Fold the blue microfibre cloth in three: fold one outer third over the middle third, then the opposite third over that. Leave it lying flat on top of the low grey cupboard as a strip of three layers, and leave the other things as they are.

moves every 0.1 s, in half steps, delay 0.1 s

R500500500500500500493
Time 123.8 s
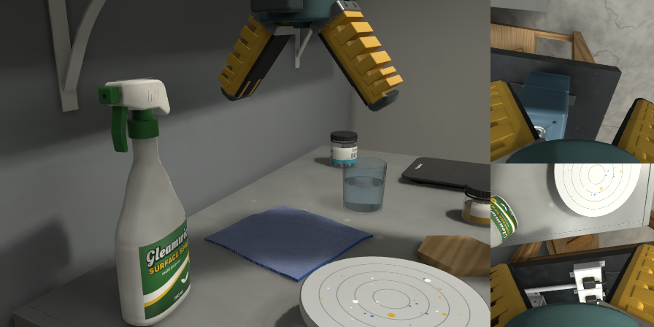C516 R508515347500600500585500447087e583442379 L578535260500600500585500447087e653455283

R505510515500502500500
R517524538500504500483
R525536559500504500500
R529542576500506500484
R528546582500506500500
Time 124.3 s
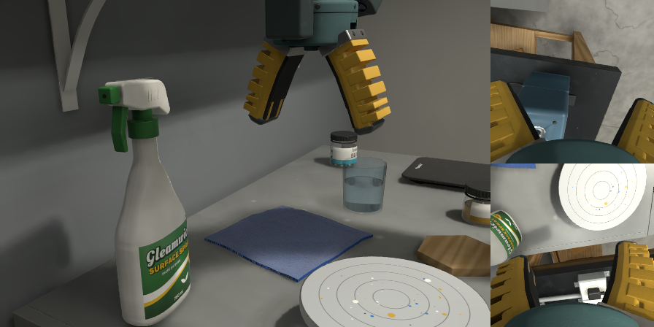C516 R512521356500600500583500445068e585441381 L578535260500600500585500447087e653455283

R527548584500506500488
R524546584500508500500
R522544588500508500488
R518542590500506500500
R515540591500506500488
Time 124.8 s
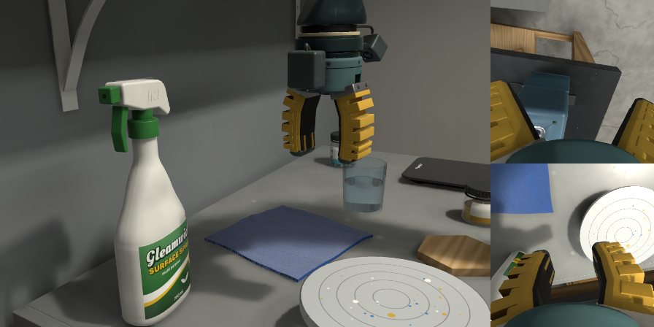C516 R519534380500600500579500439041e590440386 L578535260500600500585500447087e653455283

R513540592500506500500
R510538592500506500495
R504536594503508499500
R502534594503508499500
R498530592500506500500
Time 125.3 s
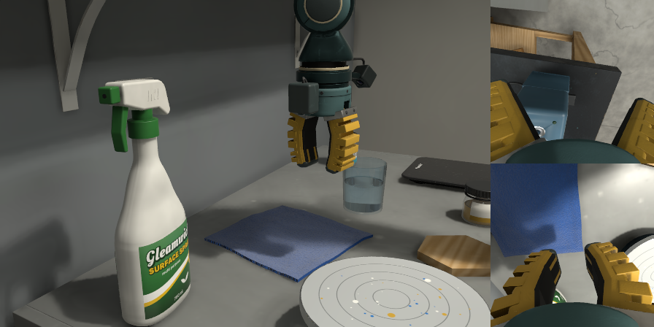C516 R521544405500600500575500434028e585442387 L578535260500600500585500447087e653455283

R495528597500506500500
R493526589502506501500
R493522578502506501500
R493514550
R497506521500502500500
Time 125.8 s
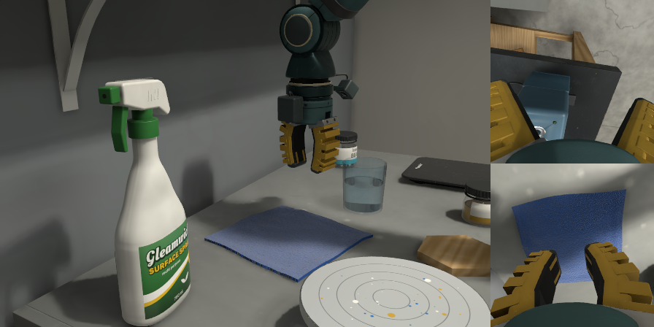C516 R520551428500600500572500430028e574449390 L578535260500600500585500447087e653455283

hold
hold
hold
hold
R479512504
R457524509
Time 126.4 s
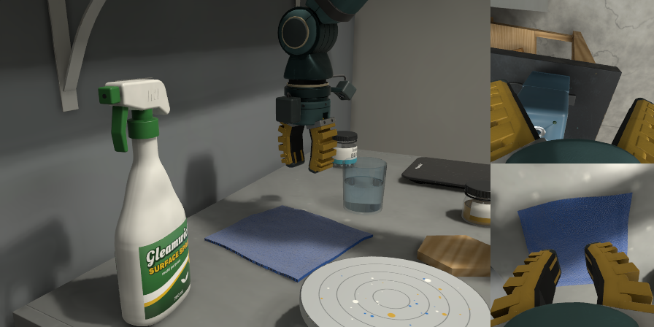C516 R519552430500600500571500430028e573450391 L578535260500600500585500447087e653455283

R447530510
R447530510
R446538512
R443548513
R452556511
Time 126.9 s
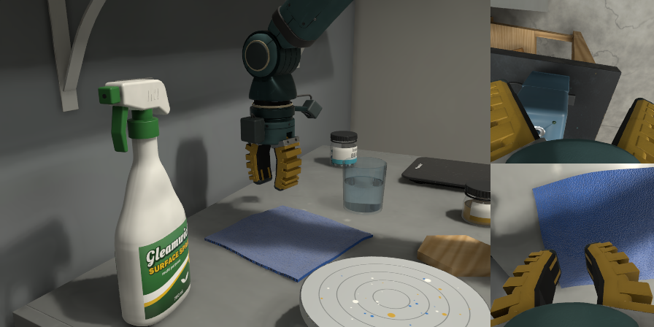C516 R504561432500600500571500430028e561461392 L579535260500600500585500447087e653455283

R465552507
R481544505501498503500
R492536502
R497522501
R500508500
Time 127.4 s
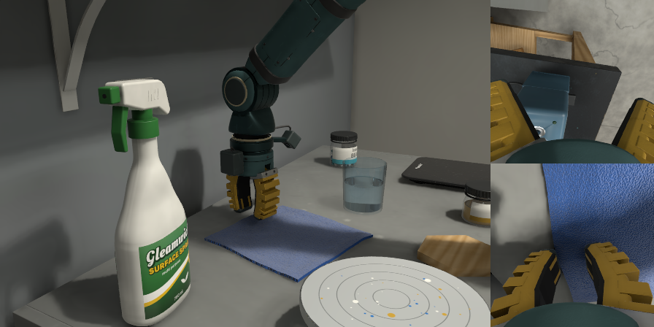C516 R497573434500600500572500430028e552472394 L578535260500600500585500447087e653455283

hold
hold
hold
R499506502
R499514502501502498500
R499516502
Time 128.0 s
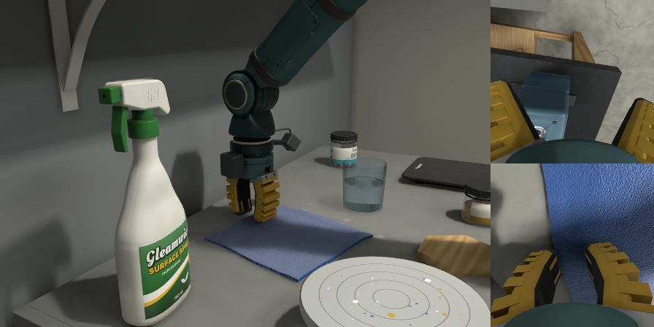C516 R497574434500600500572500430028e551473394 L578535260500600500585500447087e653455283

R499516502
R502512501
R502512501500500500490
R500510500
R503508499500500500490
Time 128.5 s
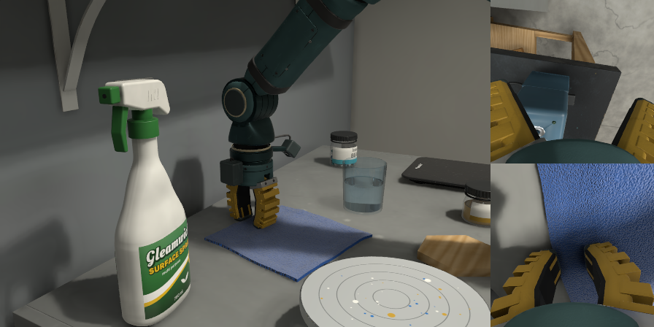C516 R497576434500600500571500430028e550475394 L579535260500600500585500447087e653455283

R503508499500500500490
R504506498500500500490
R504506498500500500490
R505506496500500500490
R504506498500500500493
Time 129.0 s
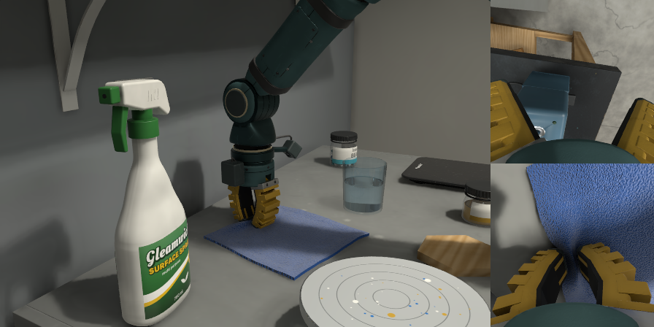C516 R498576434500600500571500430013e550474394 L578535260500600500585500447087e653455283

R505506496500500500493
R505506496500500500493
R503506495
R503506495
R505506496
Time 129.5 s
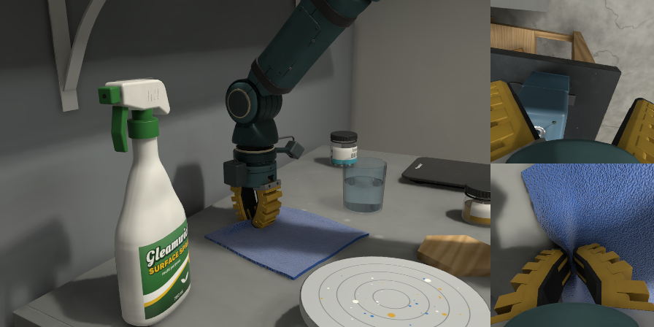C516 R499577433500600500571500430005e551474394 L578535260500600500585500447087e653455283

hold
R501506498500500500490
R501506498
hold
hold
hold
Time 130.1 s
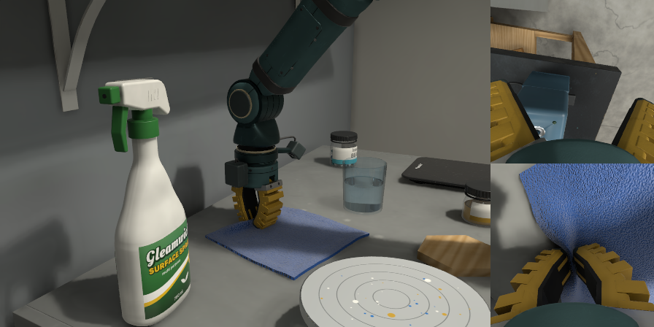C516 R499577433500600500571500430004e551473394 L578535260500600500585500447087e653455283

hold
hold
R504490493507498504500
R509472489513498510500
R520466479517500518500
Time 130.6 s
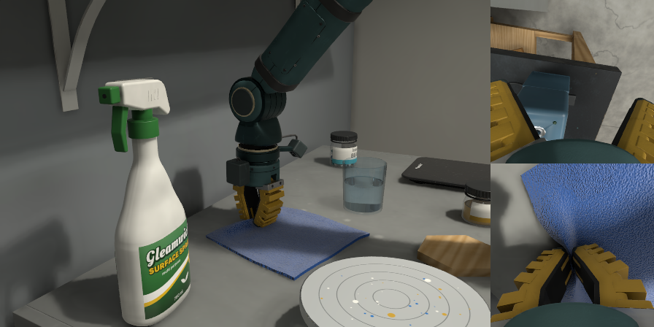C516 R500575432498600503572504430002e552472393 L578535260500600500585500447087e653455283

R528470473522500522500
R535482465525500524500
R536492463525500524500
R527502470523500523500
R519508481523500523523
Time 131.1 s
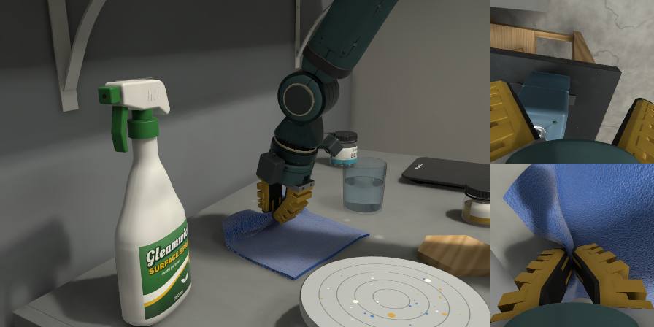C516 R508569424477594524567533434002e562457384 L578535260500600500585500447087e653455283

R514512485523500523500
R512510488520498521526
R507504492513500513500
hold
R499500502502500501500
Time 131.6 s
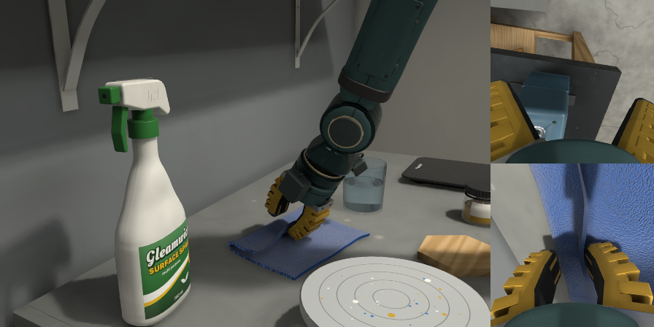C516 R511571420461584538560554441028e560457372 L578535260500600500585500447087e653455283

R499502502
hold
hold
R500500500
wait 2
R511496490489500491500
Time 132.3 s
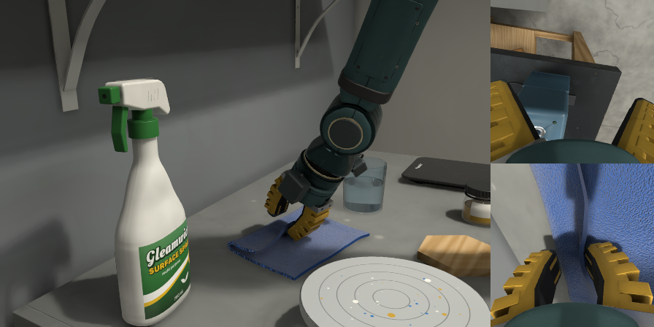C516 R511572421461584538560555442028e560458371 L578535260500600500585500447087e653455283

R521494480479500480500
R527494474477500477500
R528498468477500477500
R531500465475500476500
R531502467475500476500
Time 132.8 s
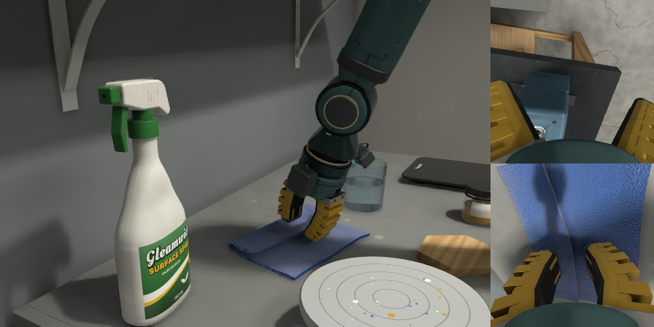C516 R517571414477595522568532434028e565453378 L578535260500600500585500447087e653455283

R529504471477500477500
R524510475477500477500
R517514480480500479500
R510514487484500484500
R506508494491500492500
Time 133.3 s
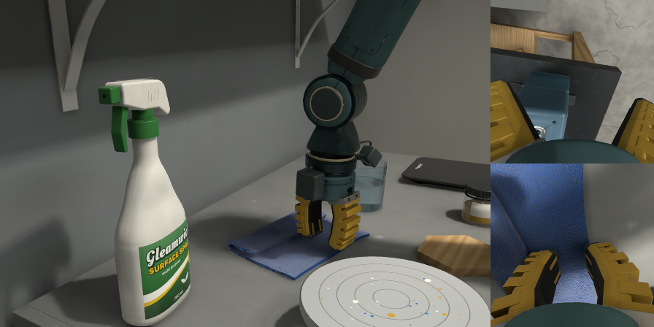C516 R524573408498600503572504430028e567453384 L578535260500600500585500447087e653455283

hold
hold
hold
R498504499
R498512499501500498500
R500516500
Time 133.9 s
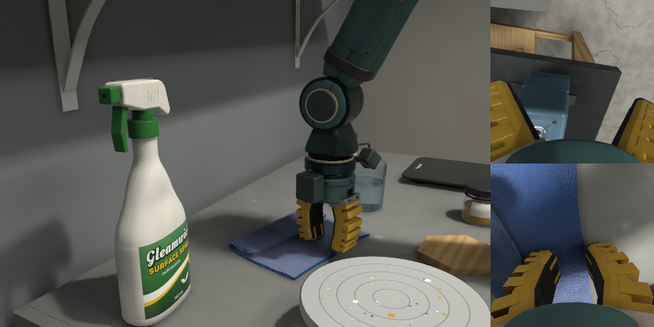C516 R524574407500600500571500430028e565455385 L578535260500600500585500447087e653455283

R500514500
R500510500500500500492
hold
R500506500498500499490
R499504502
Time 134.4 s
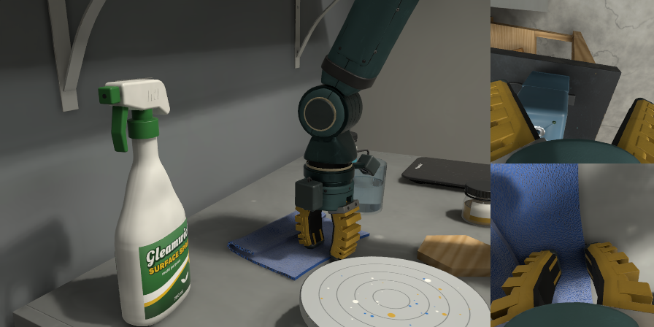C516 R524576407500600501571500430028e563456385 L579535260500600500585500447087e653455283

R498504503498500499490
R496506502498500499490
R499506502500500500492
R499504502500500500493
R499504502
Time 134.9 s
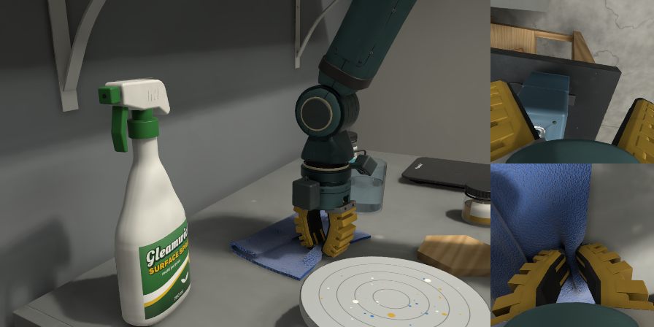C516 R523577408500600500572500430009e563457385 L578535260500600500585500447087e653455283

R496506502
R495504504
R495504504
R498506503499500497490
hold
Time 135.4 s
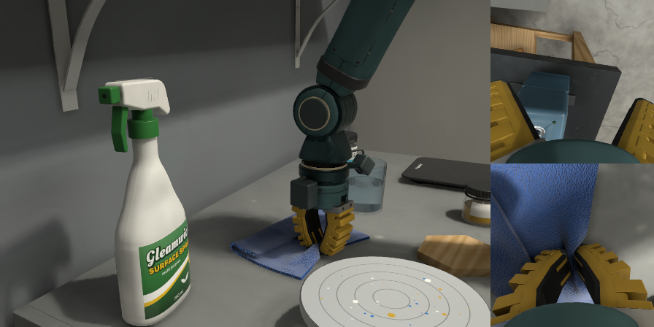C516 R522577409500600500572500430006e563457385 L578535260500600500585500447087e653455283

hold
R500506500500502500500
hold
R500506500500500500500
R499498502
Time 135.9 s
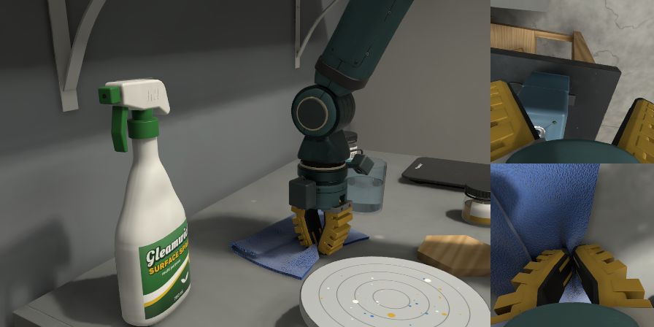C516 R522576409500600500571500430002e562457385 L579535260500600500585500447087e653455283

R498486503
R491474511496500495500
R481464519485500486500
R471466529477500477500
R464478537474500473500
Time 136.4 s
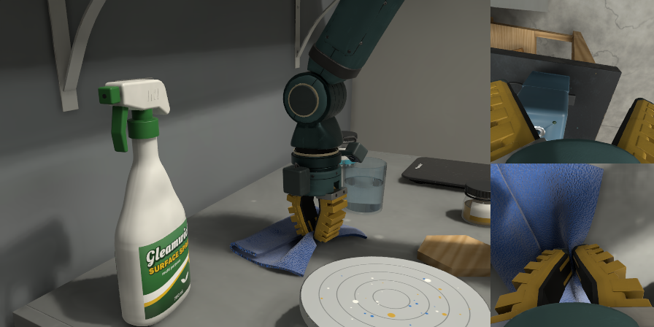C516 R520571411505600495571493430002e563457386 L579535260500600500585500447087e653455283

R460492539473500475500
R464502537475500476500
R469508533480500479523
R476510525485500486500
R484508516492500493526
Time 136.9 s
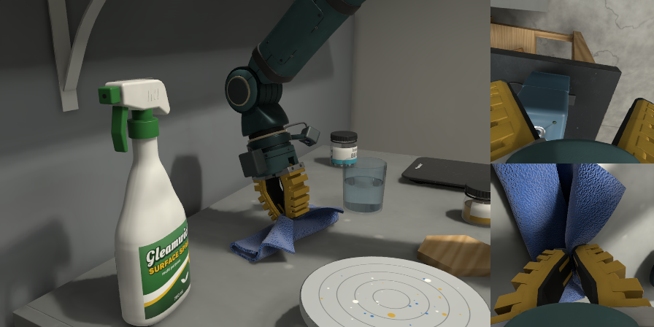C516 R511569421527593474566462435002e552472394 L578535260500600500585500447087e653455283

hold
hold
hold
hold
R500500500
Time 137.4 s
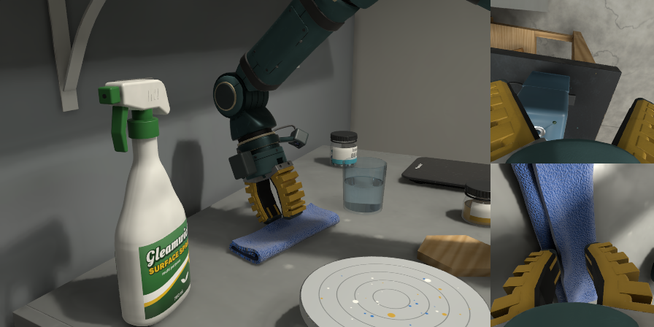C516 R509570423530591471565458436028e549477396 L578535260500600500585500447087e653455283

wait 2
R488494512510500511500
R477486523520502521500
R477472523526502527500
R485464517525500524526
R501446505523500521500
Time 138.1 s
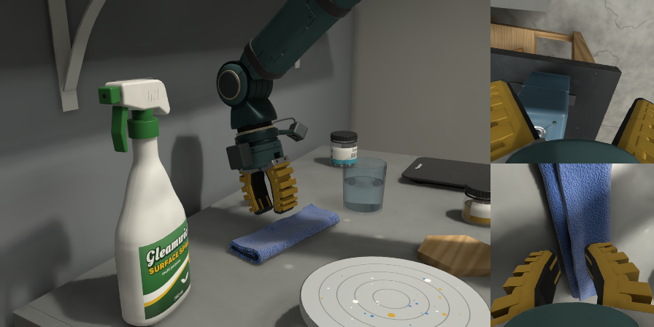C516 R505567426518597482569475432028e552472394 L578535260500600500585500447087e653455283

R520434491517500518540
R542438476514500515540
R559448468513500513536
R571460463509500508500
R576470459
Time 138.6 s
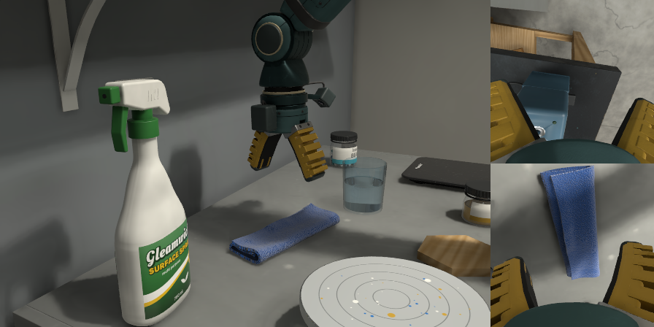C516 R512552423501600498571498430084e569452388 L578535260500600500585500447087e653455283

R573480460
R563486465
R538494479
hold
hold
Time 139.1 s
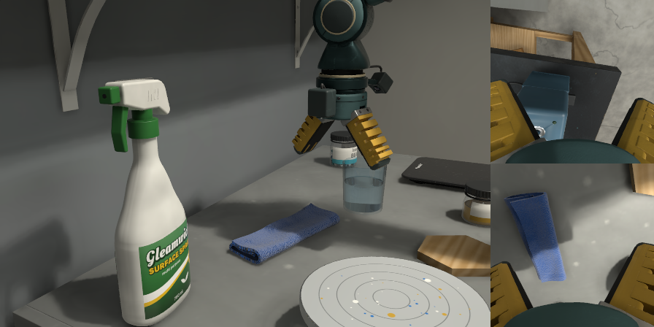C516 R529547414500600500571500430087e587442389 L579535260500600500585500447087e653455283

hold
hold
hold
R500500500
hold
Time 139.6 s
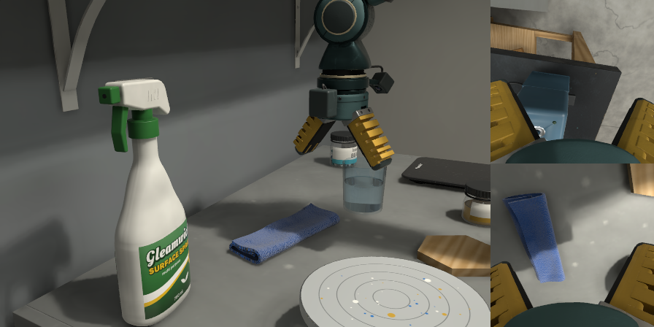C516 R529547414500600500571500430087e587442389 L578535260500600500585500447087e653455283

hold
hold
hold
hold
hold
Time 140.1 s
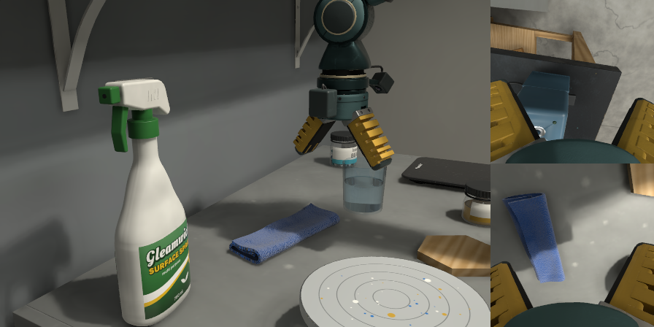C516 R529547414500600500571499430087e587442389 L578535260500600500585500447087e653455283

hold
hold
hold
hold
hold
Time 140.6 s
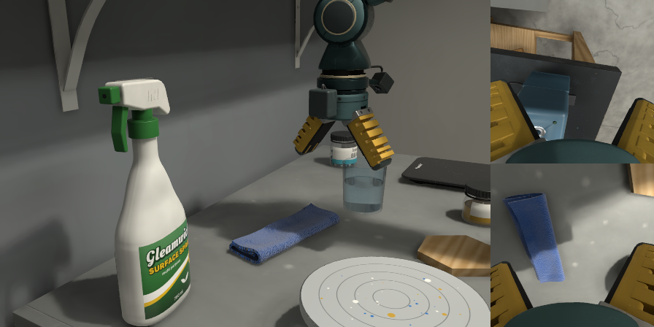C516 R529547414500600500571499430087e587442389 L578535260500600500585500447087e653455283

done
